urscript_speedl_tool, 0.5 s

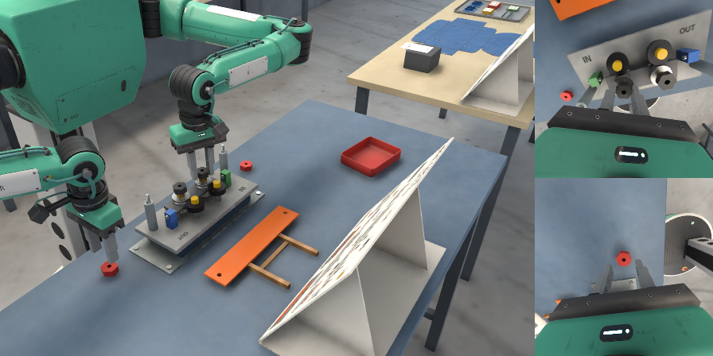R -325 651 682, 0 100 -1, -81 1 58, 42. L -151 600 884, 1 100 0, -87 0 -49, 28. Base. Camera 713, 0 57 82, 100 1 0

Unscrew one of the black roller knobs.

speedl(in_tool([0.000, 0.000, 0.000, 0.00, 0.00, 0.00]), a=5) # right
rq_move(157) # right
speedl(in_tool([0.000, 0.000, 0.000, 0.01, 0.00, -2.08]), a=5) # left
rq_move(219) # left
set_base([0.000, 0.000, 0.000])
